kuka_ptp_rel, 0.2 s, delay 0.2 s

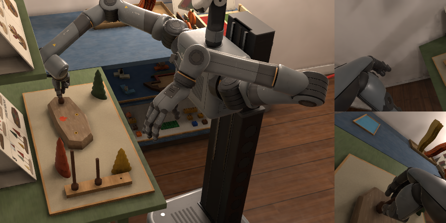R joints 86 74 -102 82 -99 95 -41, 525 -412 99, 0 -1 -100, -41 -91 0, 18, tips 17 30 123, 25 64 124, 6 64 124, -13 40 67. L joints 67 130 -30 140 109 -75 58, 416 314 417, 0 0 -100, -96 -27 0, 96, tips 17 13 122, 29 -106 123, 6 -107 125, -18 -107 121. Torso joints 629. Camera 964 1304 1297, -40 -70 -59, -89 46 5

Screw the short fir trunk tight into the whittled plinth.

R: PTP_REL {A1 1.82, A2 6.46, A3 -1.93, A4 8.09, A5 -6.83, A6 -10.23, A7 -13.93}
R: GRIP(18.0)
L: PTP_REL {A1 -0.04, A2 -0.13, A3 0.10, A4 -0.09, A5 -0.02, A6 -0.13, A7 0.02}
